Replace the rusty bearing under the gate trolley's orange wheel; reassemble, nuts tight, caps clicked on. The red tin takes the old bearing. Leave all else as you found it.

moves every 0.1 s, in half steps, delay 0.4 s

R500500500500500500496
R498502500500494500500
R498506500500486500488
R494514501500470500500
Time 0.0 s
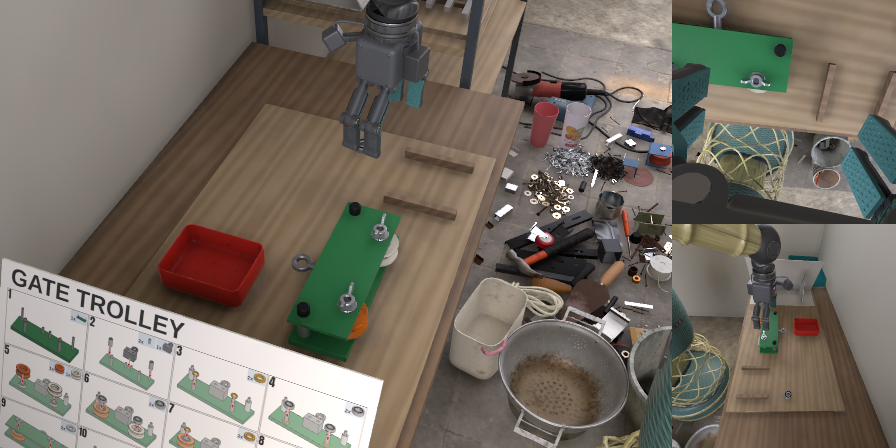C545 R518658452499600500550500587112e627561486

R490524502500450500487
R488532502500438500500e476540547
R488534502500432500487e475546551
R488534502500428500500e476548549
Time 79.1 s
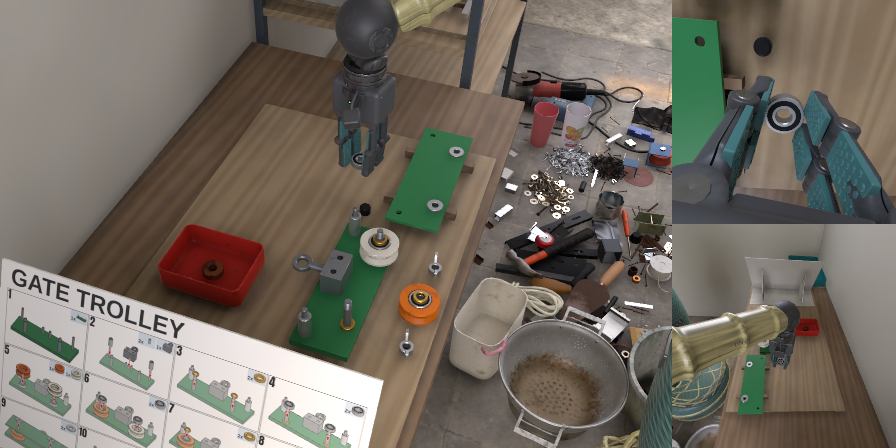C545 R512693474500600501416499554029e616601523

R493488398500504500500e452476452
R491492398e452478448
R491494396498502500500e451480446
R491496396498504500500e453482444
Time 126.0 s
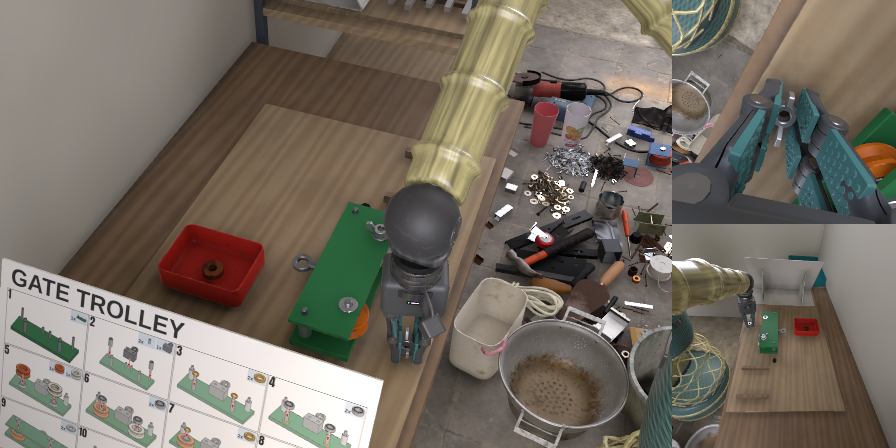C545 R527709400500600500400500507015e581598494

R500488498
R500472498500496500500
R494448503500482500500e517494513
R487430506500464500500e520500523
R464428515500448498500e510512523
R441440523500440498500e498526521
R428462528500440500500e485536517
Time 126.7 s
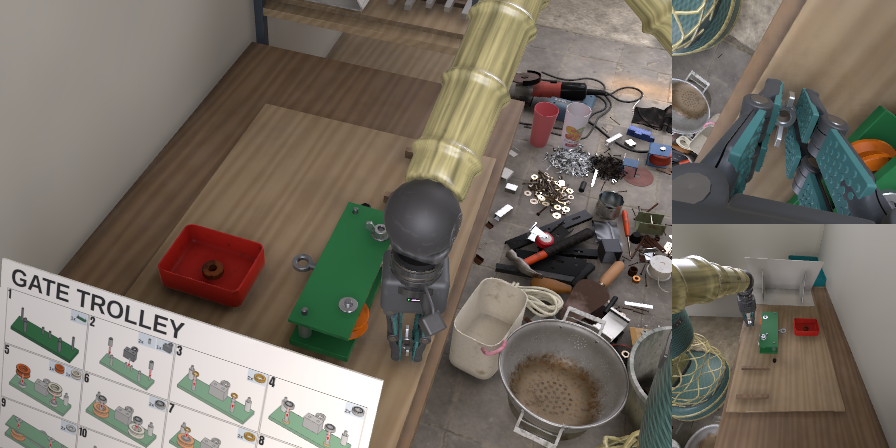C545 R527705400500600500400500504015e583597495

R428482529500444500500e480540512
R445494522500458502500e481532506
R466500512500474502500
R485502505
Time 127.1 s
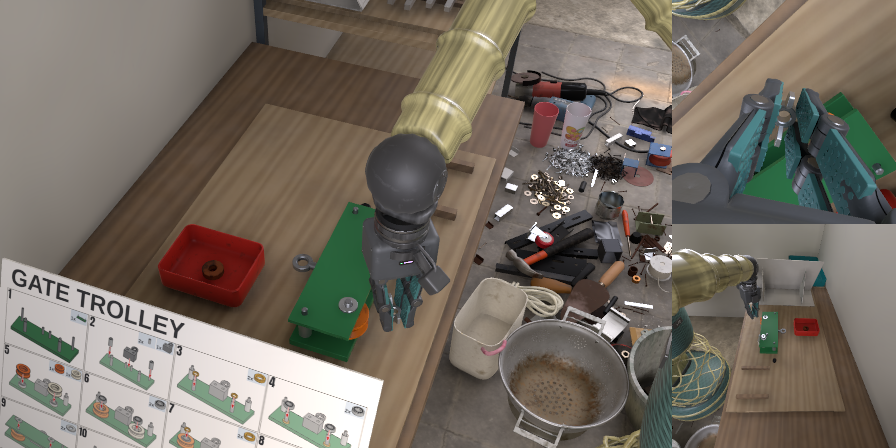C545 R519692403501600500404500471015e584600499

hold
R500500500
hold
R500500500
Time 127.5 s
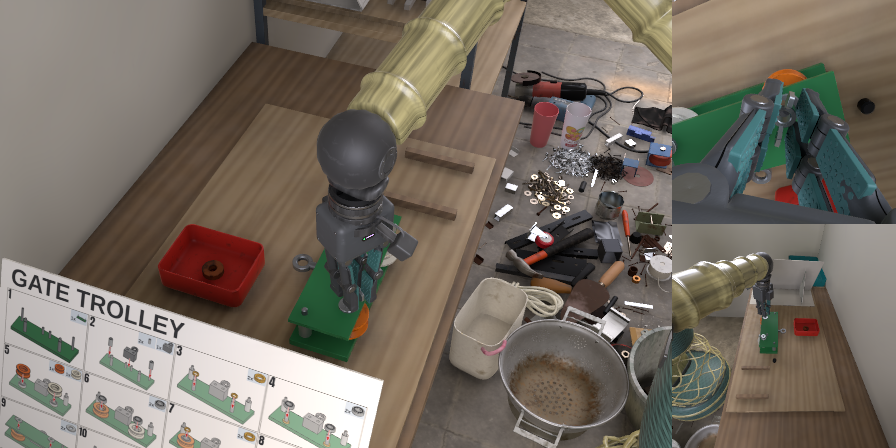C545 R507690408500600500419500442015e580607501

R498508500
R498516500500498500500
R498516500
R500512498500508500500
R502506498500546500500e502486489
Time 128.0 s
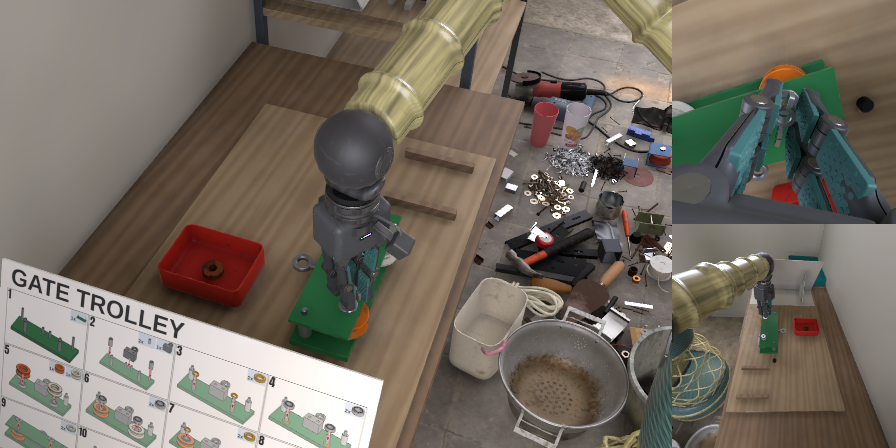C545 R507690409500600500419500442015e580607501

R500504500500588500500
R502504500500608500500e511454474
R502502500500604500500
R500498502500564498500
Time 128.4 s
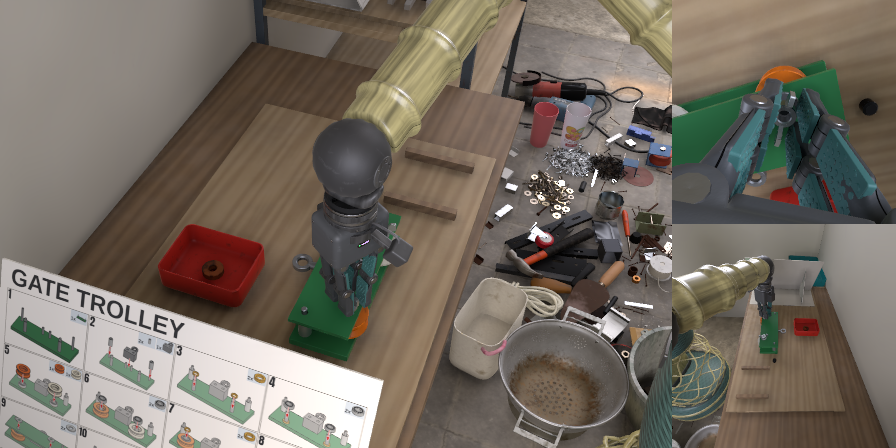C545 R507693408500600500418500443015e579607500

R500496500502524500500
R500494500
hold
hold
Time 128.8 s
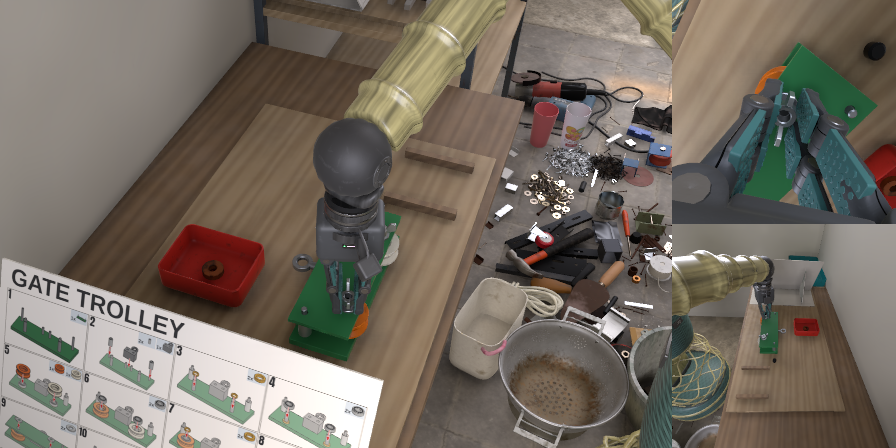C545 R507693408500600499401500510015e582598495

R500496500500500500511
R502498500500500500535
R502490500e501504504
R497484494e500500498
R482490471e481498475
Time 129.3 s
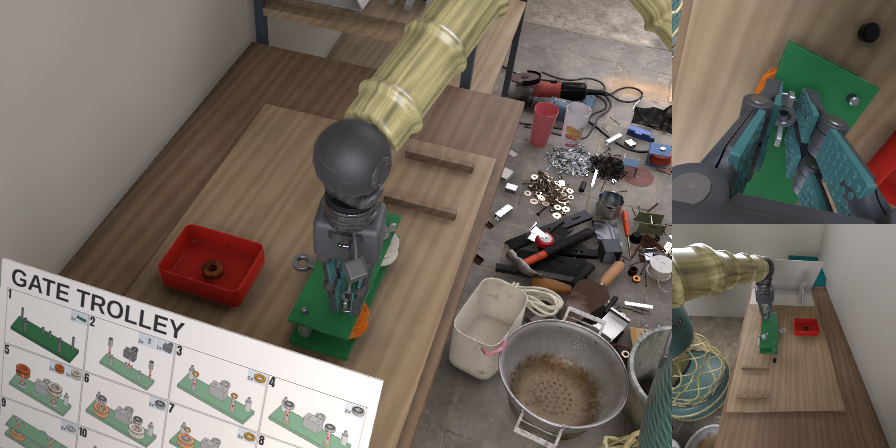C545 R506693408500600500402500520015e582597494

R466498447502498500500e459502455
R452502452
R447502477500498500500
R450500517498498500500
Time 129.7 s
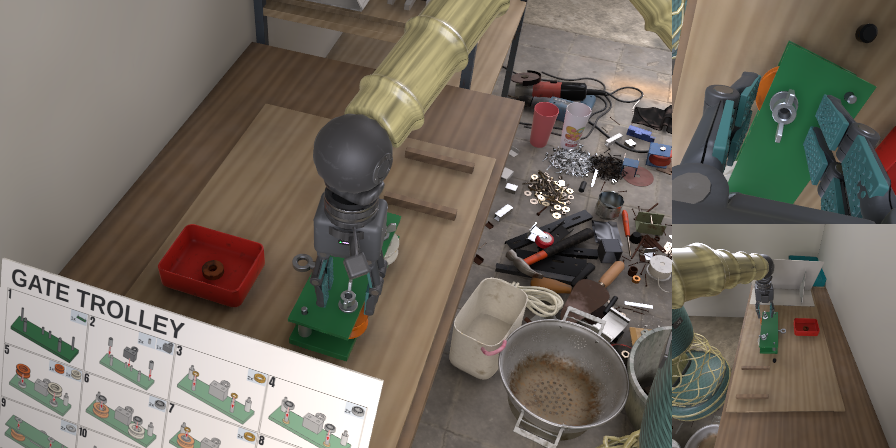C545 R506691408500600499402500520050e582597494

R458500550
R485500572500498500500e522516545
R515500581500496502500e539510560
R536500575e550502560
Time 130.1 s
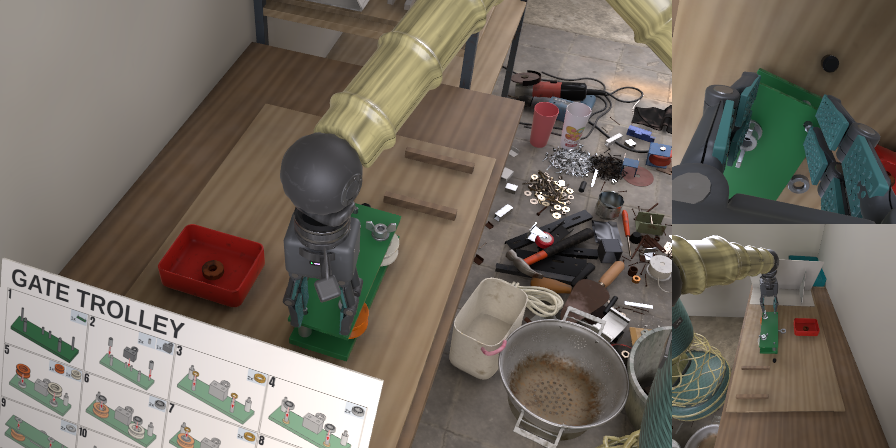C545 R497691400500600500402500519050e574598485

R547500556500498500500e548496550
R552500517e536490528
R551500478500498500500e517484505
R537498448502496500500e494484481
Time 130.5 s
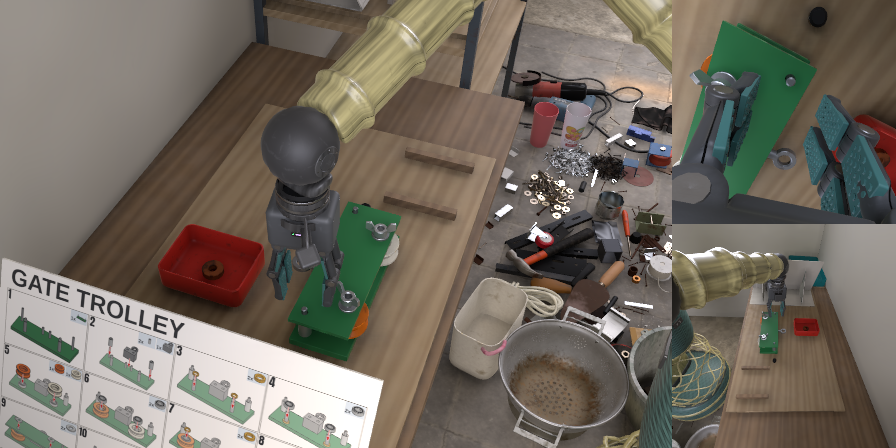C545 R495691416500600500401500517050e581601496

R516500432e475488462
R490502423500498498500e458496449
R471500422e451502442
R457500443500498500500e454508449
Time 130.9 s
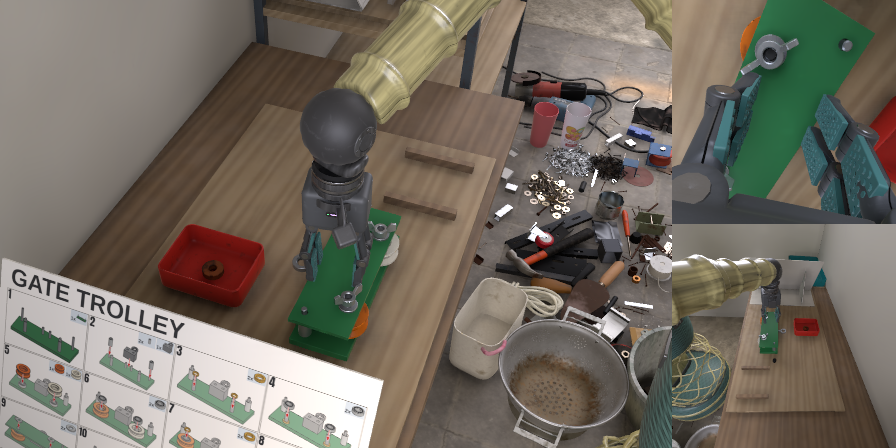C545 R505691417499600500401499516049e585598499

R448500473
R448500514498498500500
R456500547498498500500
R481500573e520516543
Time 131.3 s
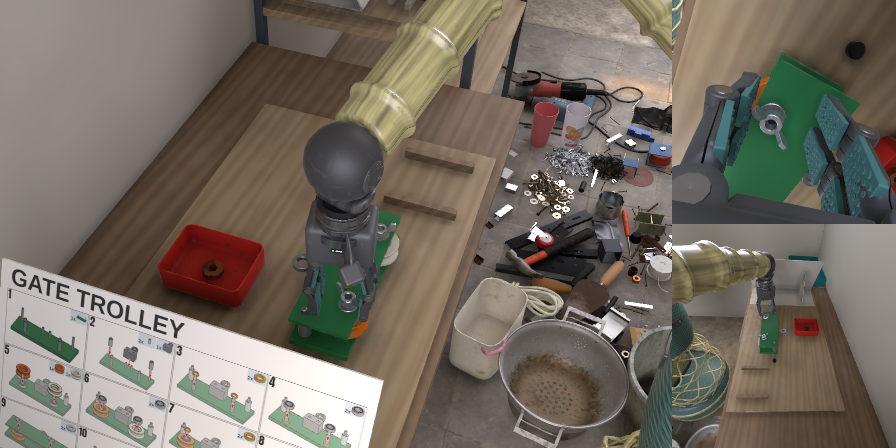C545 R503691403500600500401500515050e578597490

R509500582500498502500e537510558
R532500575e548502560
R543500559500498500500
R551500521
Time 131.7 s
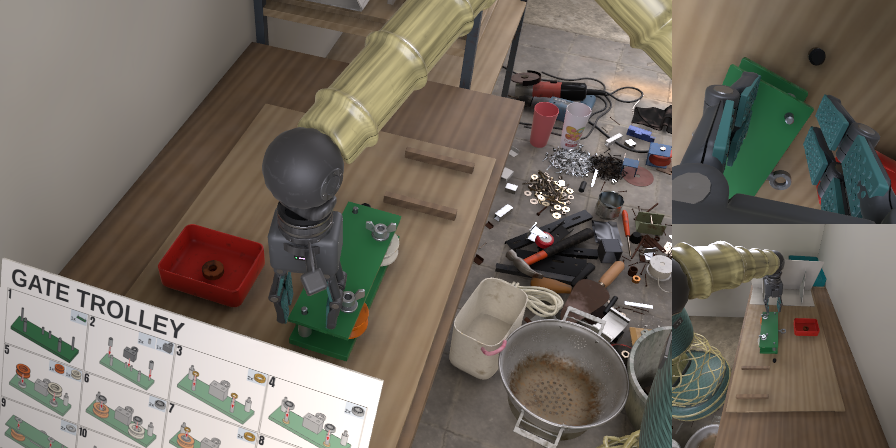C545 R492691406501600500401501513050e575601489

R554500482502496500500
R540500450e497486484
R520500433
R494502424500498498500
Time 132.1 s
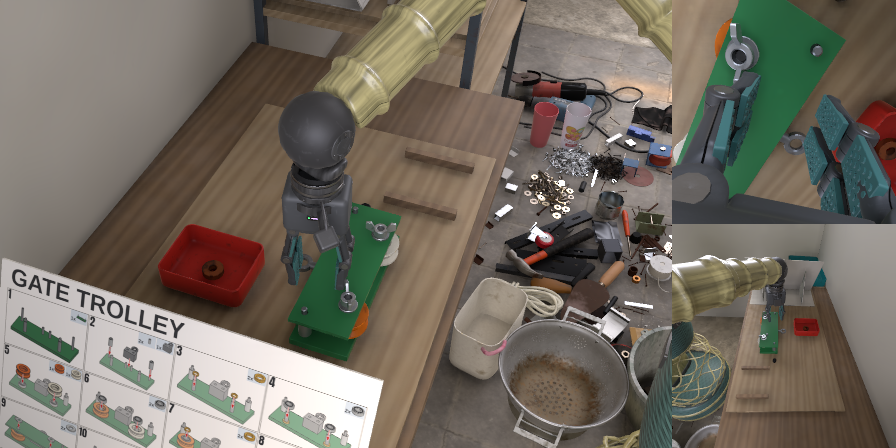C545 R499691420500600499401500512049e584601500

R475500419e451502444
R461500440500498498500
R450500471498498500500
R447500512498498500500
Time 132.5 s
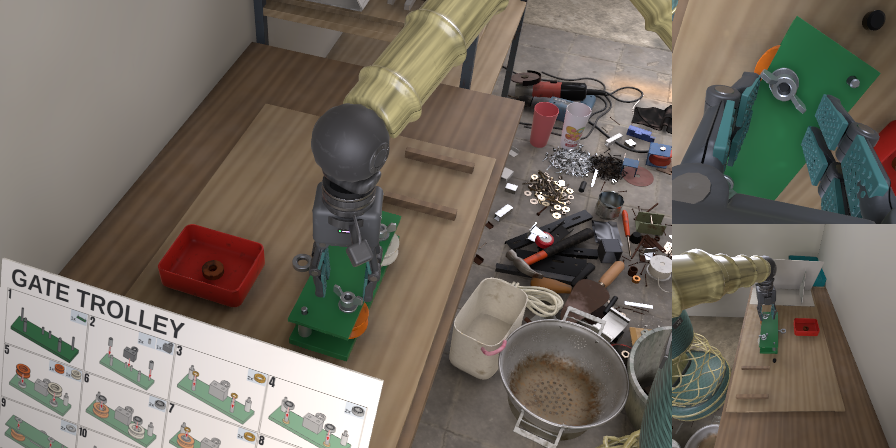C545 R506691409500600500401499510050e581598493

R453500543e495522517
R476500569e516518542
R505500582500498502500e537508556
R531500578500496502500e547500558
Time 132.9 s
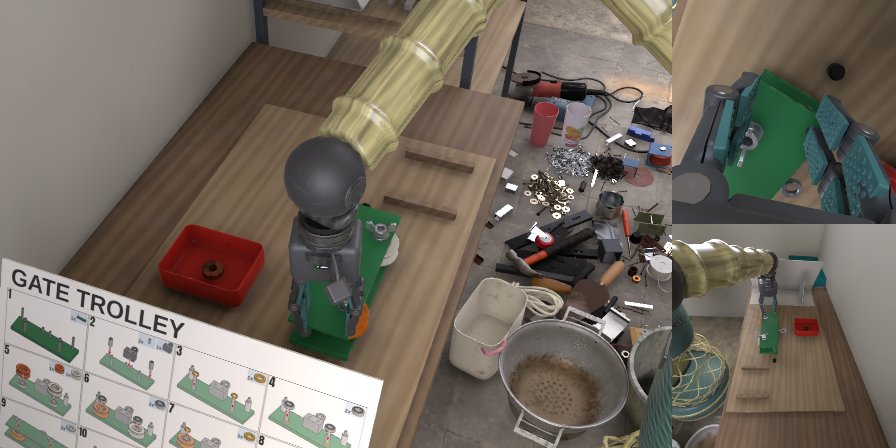C545 R498691399500600500400500509050e574599486

R541500559e548496552
R549500524500498500500e536490532
R554500486e522486508
R542500454502498498500e499484486
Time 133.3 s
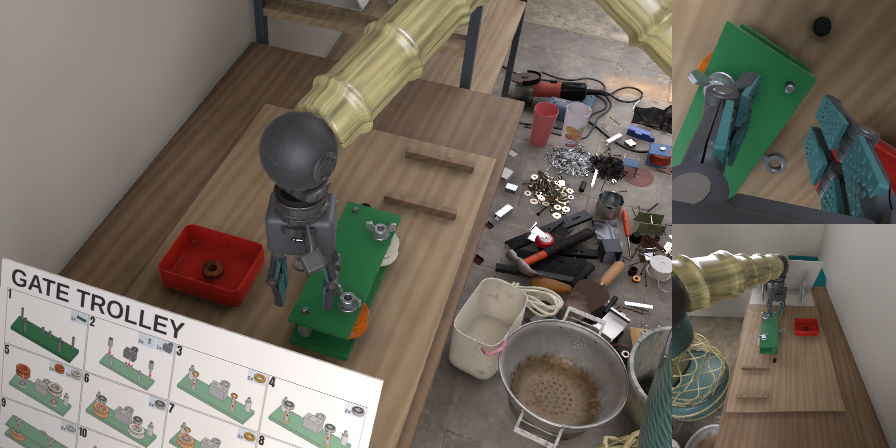C545 R494691414500600500400500507050e579603496

R523500435502496498500e479486465
R498500421e462492450
R481500418500498500500e453498444
R462500440e456504449
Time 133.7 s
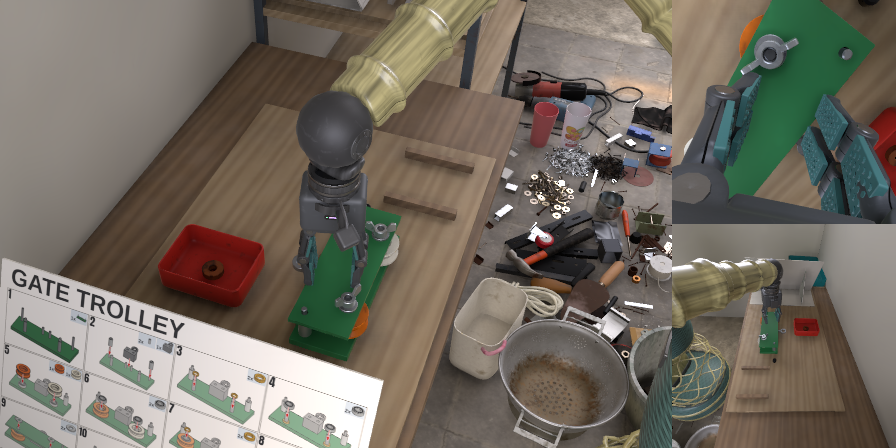C545 R503692418499600499400499506049e584601500

R451500468498498500500e463512464
R447500508498498500500e478520490
R449500542e494522513
R474500568500498502500e517516538
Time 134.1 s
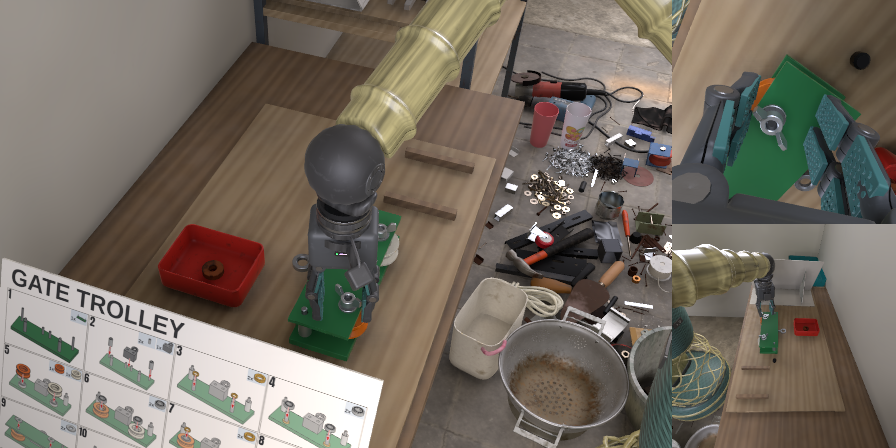C545 R503692401500600500400500504050e575599488

R503500581e534508553
R525500579500498500500
R536500565500496500500
R548500528
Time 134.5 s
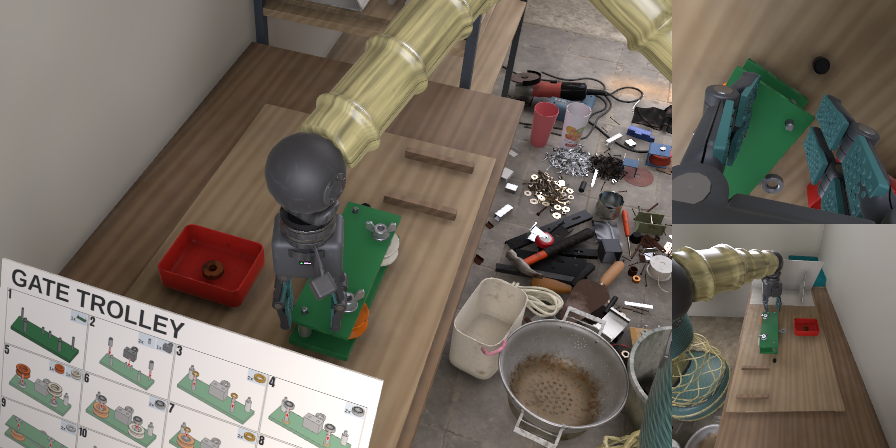C545 R492692404501600500400501503050e574603489

R555498488e523488514
R545500455
R525500436500498498500
R502500420500496498500
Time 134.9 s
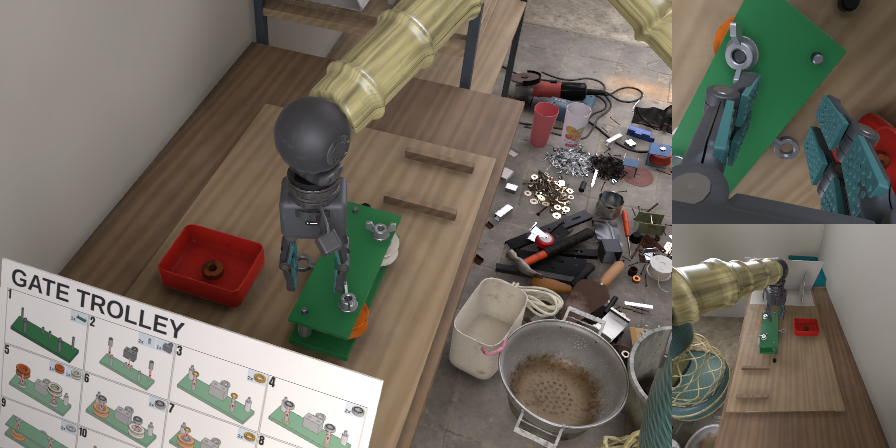C545 R498692419500600500400500501049e583602500

R485500417e455498443
R475500440500498500500e461506456
R476500470e475508476
R502500500
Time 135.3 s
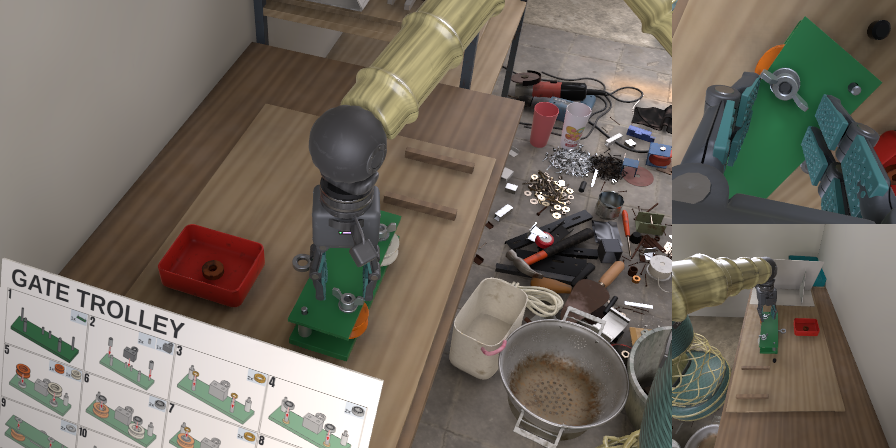C545 R506692409500600500400500500050e580599494

R528500521
R531498545
R517498558e535504546
R505500540
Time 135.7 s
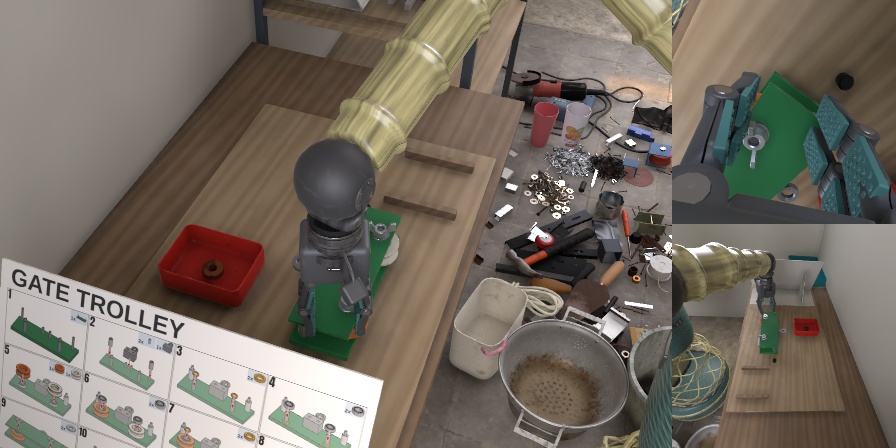C545 R502692399501600500400501499050e574600488

R501502514
hold
hold
R500498500500500500480
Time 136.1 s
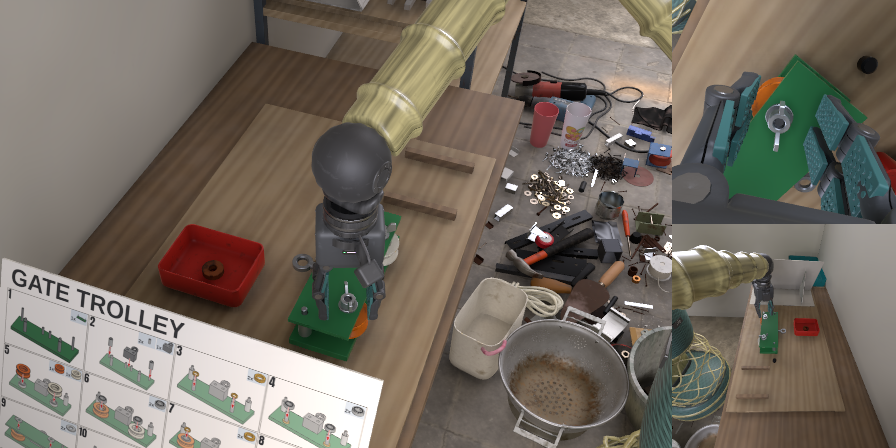C545 R507692407500600500400500499050e581600495

R502496498500500500460
R502496498500500500460
R500498500500500500471
hold
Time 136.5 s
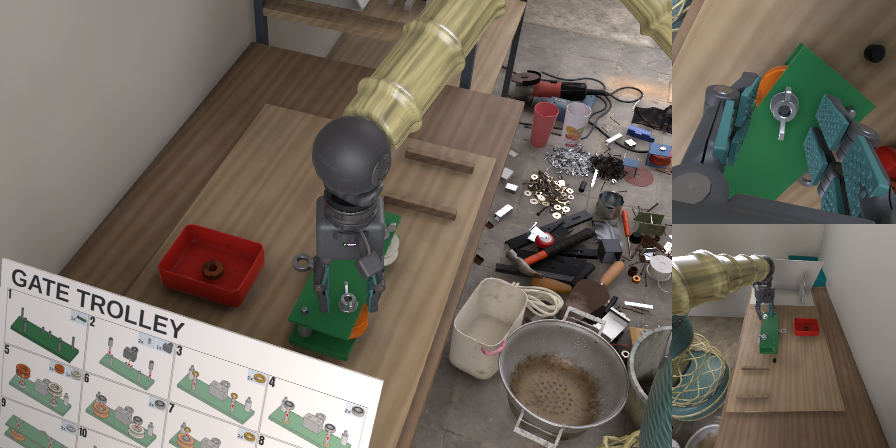C545 R507692409500600500400500499050e581600496

hold
hold
R502498500500506500500
R502498500502544500500e506478487
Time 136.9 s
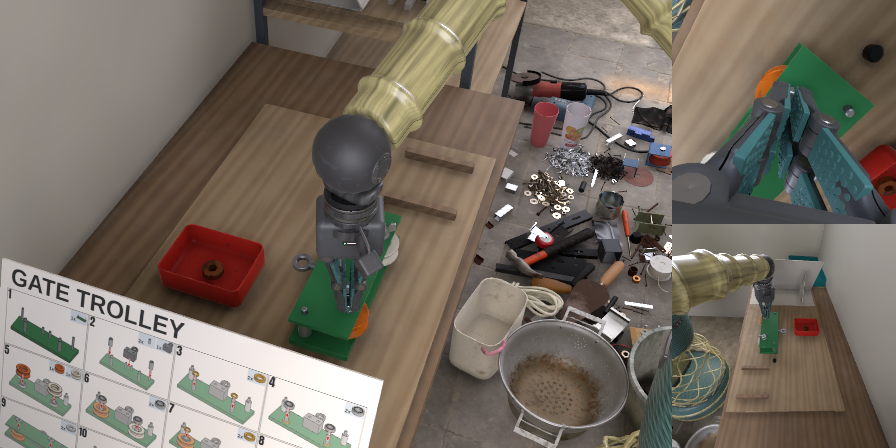C545 R507692408500600500400500498003e582600496

R502498500502588500500
R502500500502608500500e515446461
R502500500502610500500
R502500500502610498500e515442450
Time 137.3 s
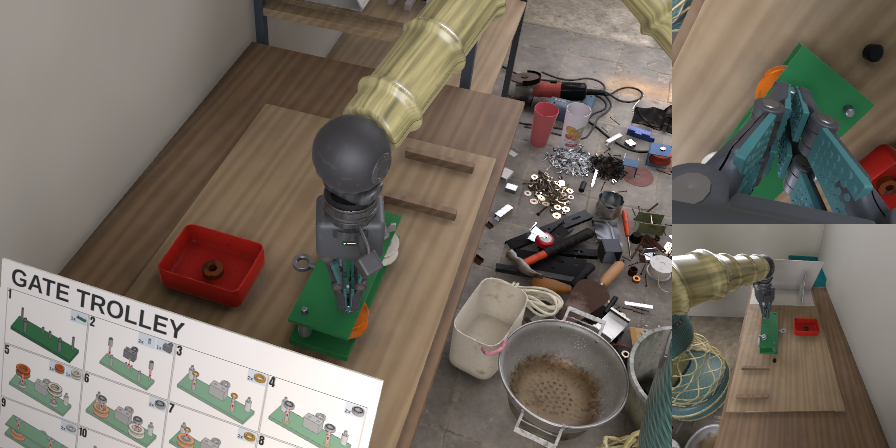C545 R507692408500600499400500504003e582598495

R502500500502608498500
R502500500502592498500e515452450
R502500500502578498500
R502500502502570498500e508466456
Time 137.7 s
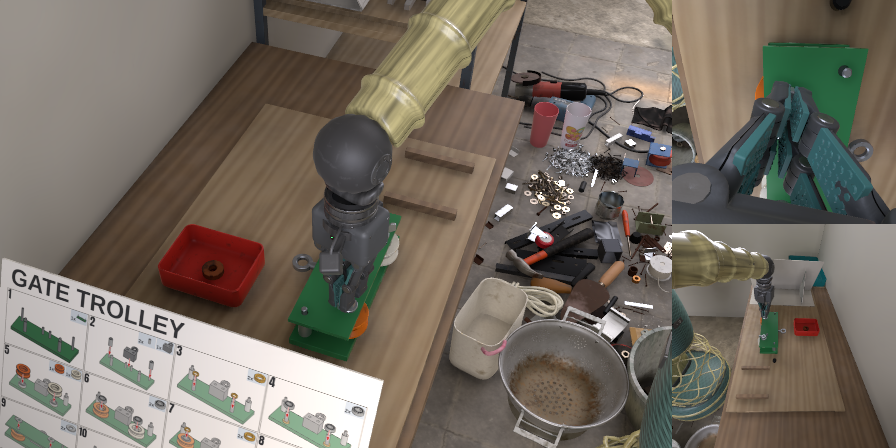C545 R507692408499600499425500566003e585589489

R502500502502570498500
R502500502502570498500e508466454
R502500500501570496500
R502500500501570496500
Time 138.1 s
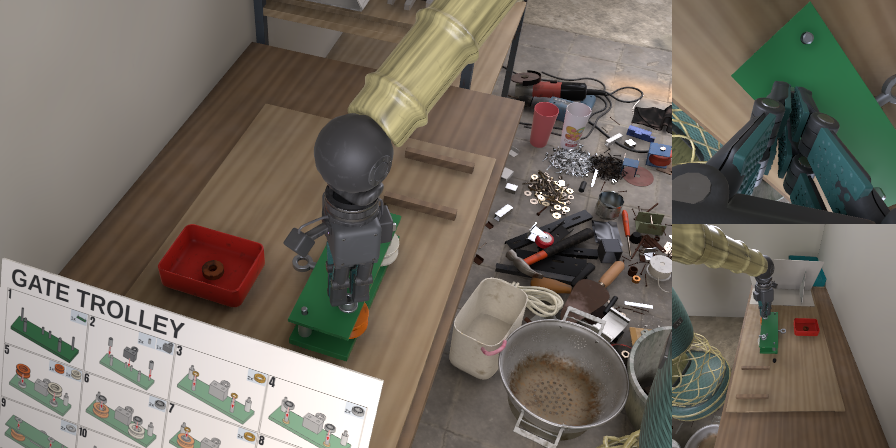C545 R506692408499600499490501599003e589577477

R502500502501568496500e509472450
R502500502502552498500
R502500502500536498500
R500500500500498500500
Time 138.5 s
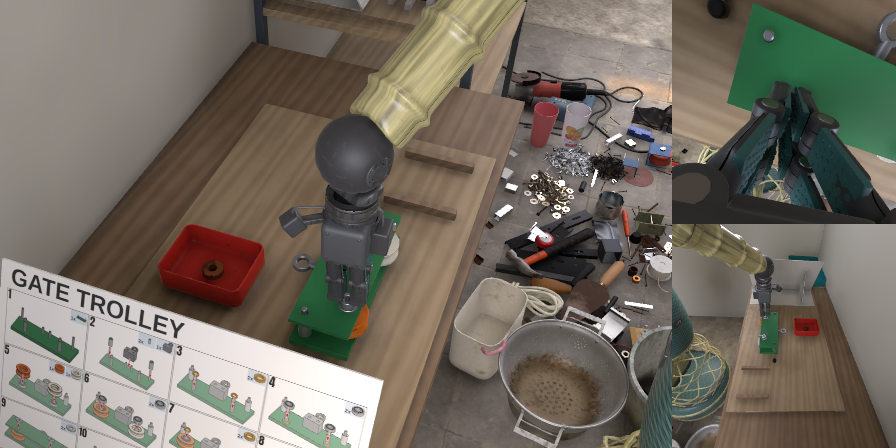C545 R506692408499600499538501593003e591570466

hold
hold
hold
hold
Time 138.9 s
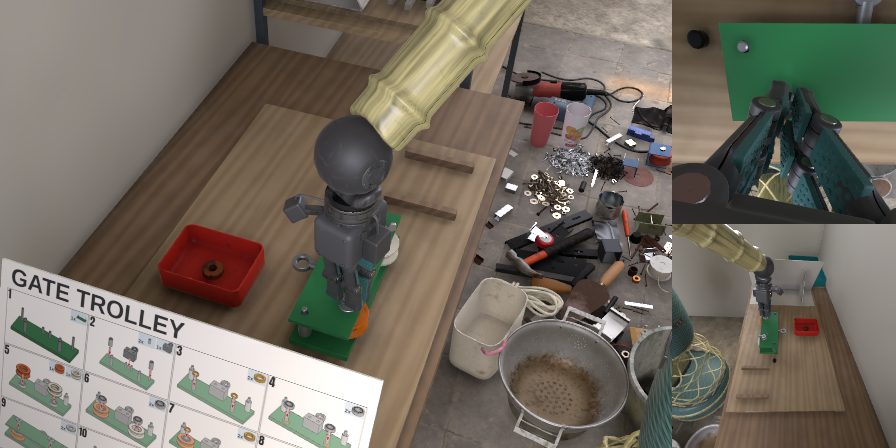C545 R507691408499600500560501580007e591568463

R500500502500510500520
hold
hold
hold
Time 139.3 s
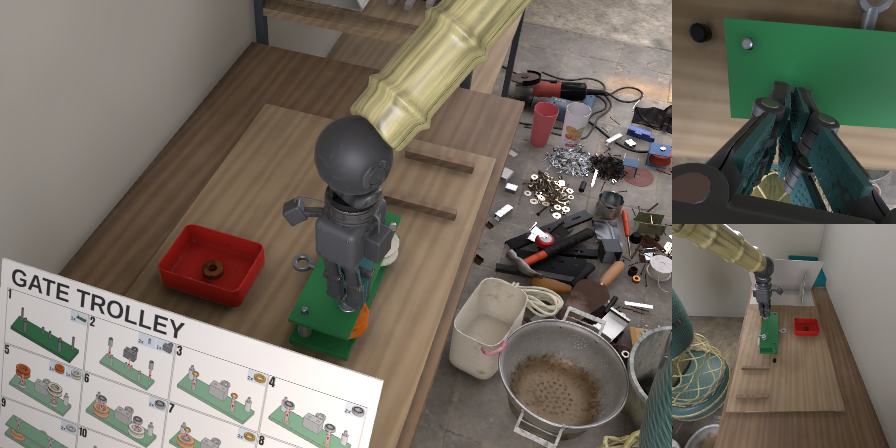C545 R507692408499600500553500585003e591568463

R500498498
R500492498500498500500
R500484500500492498500
R493474495500472498500e498512525
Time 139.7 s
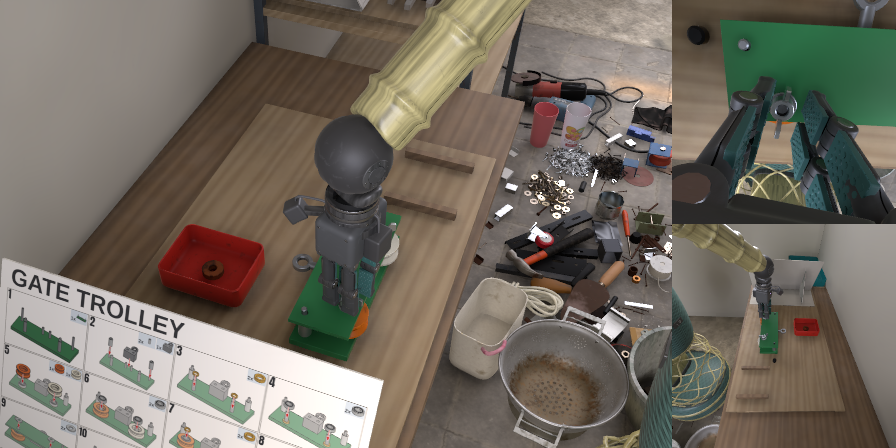C545 R507692409499600500556500583026e592568462

R485470486500450500503e490522534
R474478478500436500500e476534533
R464490472500428500504e460544526
R460502469500424500500e451550519
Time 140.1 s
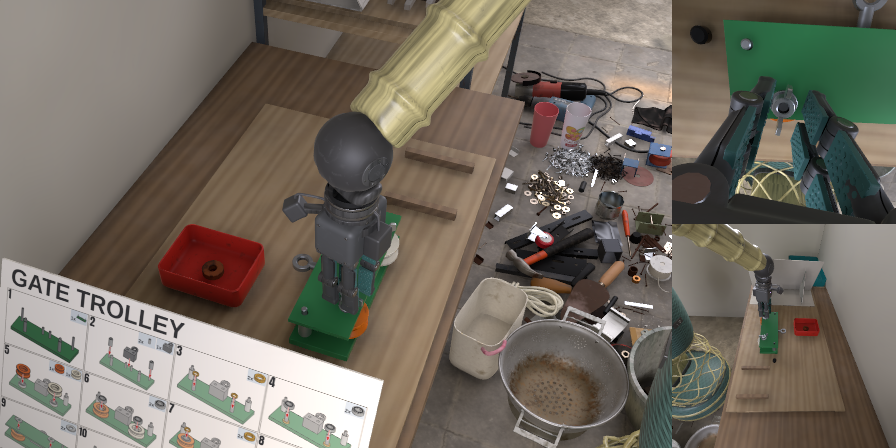C545 R506689408500600500552500585026e592569465

R461510466500422500500e448554516
R464518468500422500500e449556511
R464524470500424500504e449558509
R466528472500424500500e450558507
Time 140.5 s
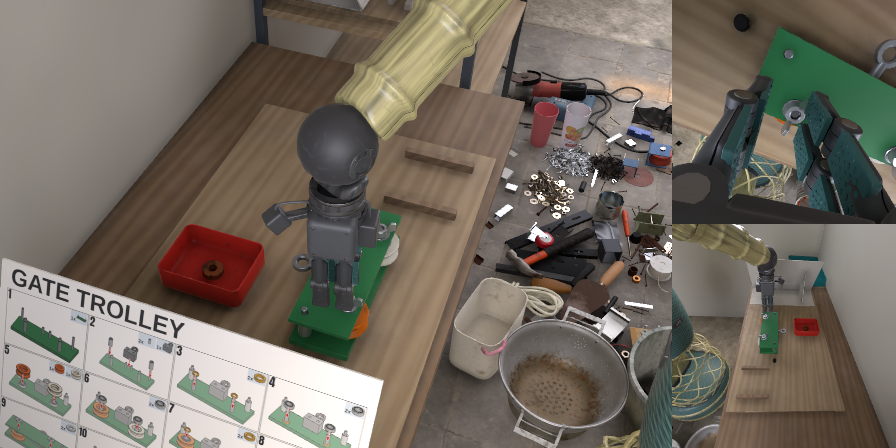C545 R500685403500600500505500600031e584577471

R468532471500424500500e454558506
R473536476498426502500e459558508
R481540483498430502500e465554510
R490532490500446500500e475540509
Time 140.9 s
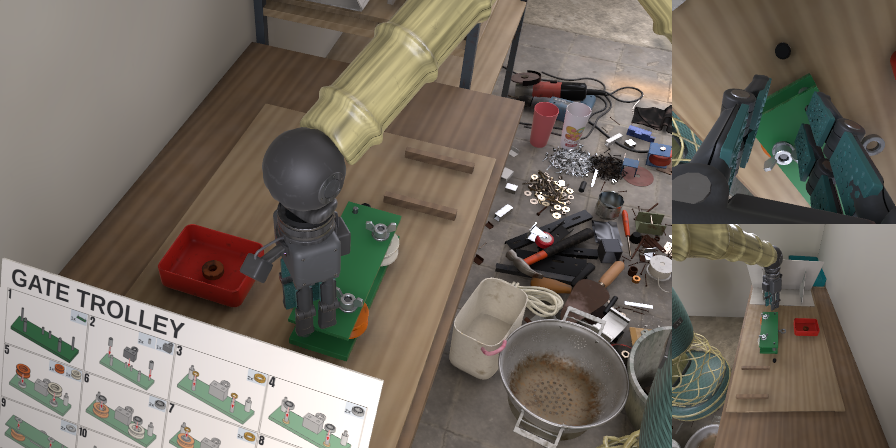C545 R492689397500600501449500586035e573590473

R495522495500466500503
R500510498500482500500
R502504500
R500500500
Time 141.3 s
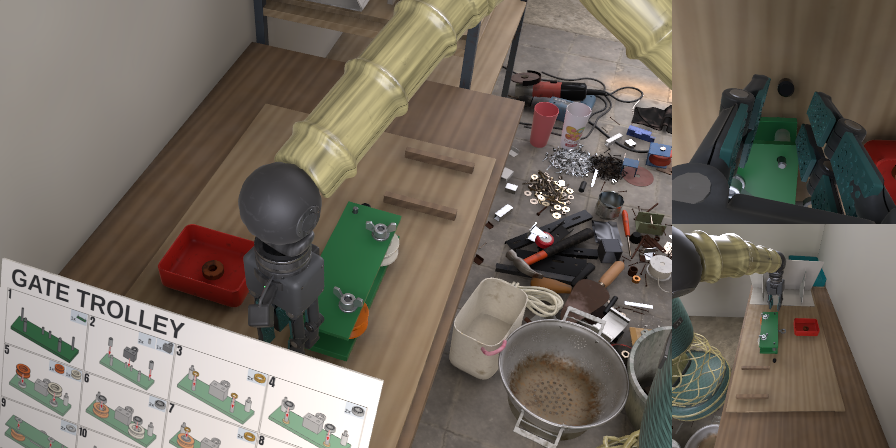C545 R487696392499600500414499552035e566599474

hold
hold
hold
R502508500500500500497
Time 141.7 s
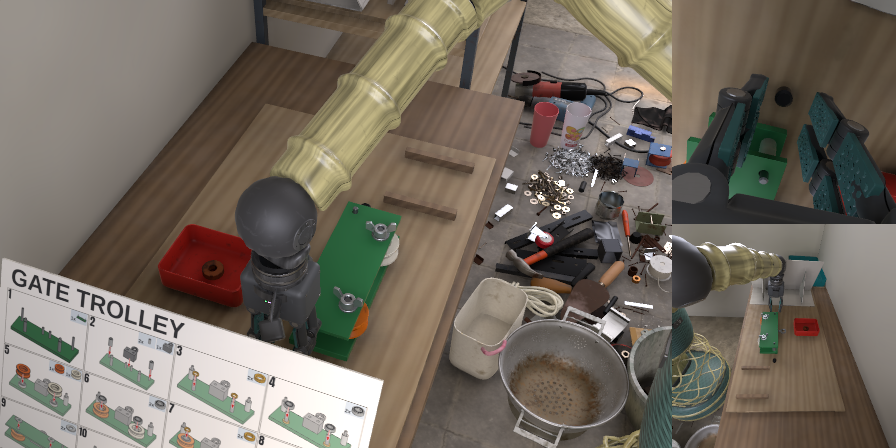C545 R486699392500600500407500537038e564603475

R502520500500498500493
R502534502500496500500
R502542502500494500500e489524506
R502536500
R500524500
R500510500
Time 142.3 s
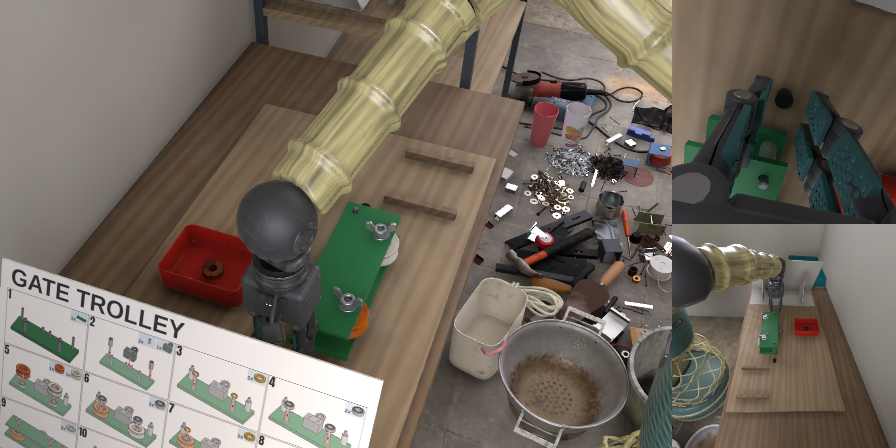C545 R487702392500600500407500536031e563604475

hold
hold
hold
R500500500500500500469
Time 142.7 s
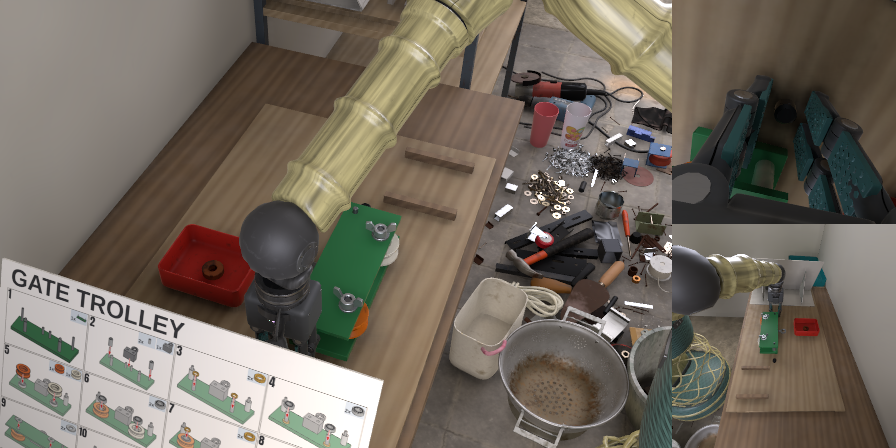C545 R487709392500600500406500534031e562607475

hold
hold
hold
hold
